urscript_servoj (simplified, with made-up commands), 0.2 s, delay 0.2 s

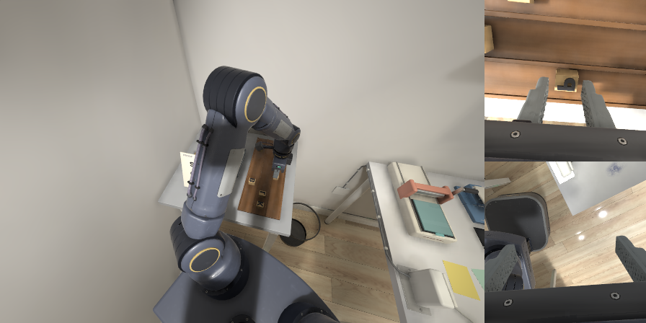R joints 33 -6 16 69 -19 110 -25, 296 -420 1234, 0 0 -100, 0 -100 0, 110. L joints -21 38 -22 101 -10 45 122, 471 182 857, 0 0 -100, 93 37 0, 36. Torso joints 477. Base. Head 36 52. Camera 33 43 1484, 50 36 -79, 59 -81 0
right: servoj([0.5761, -0.1114, 0.2772, 1.2019, -0.3236, 1.9232, -0.4306])
right: rq_move(0)
left: servoj([-0.3650, 0.6672, -0.3783, 1.7617, -0.1701, 0.7782, 2.1355])
left: rq_move(171)
set_torso([0.477])
set_base([0.000, 0.000, 0.0000])
set_head([0.6295, 0.9066])

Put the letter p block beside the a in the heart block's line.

left: servoj([-0.3489, 0.7199, -0.3729, 1.7635, -0.1605, 0.7200, 2.1345])
set_base([0.000, 0.000, -0.0002])
set_head([0.6275, 0.9067])
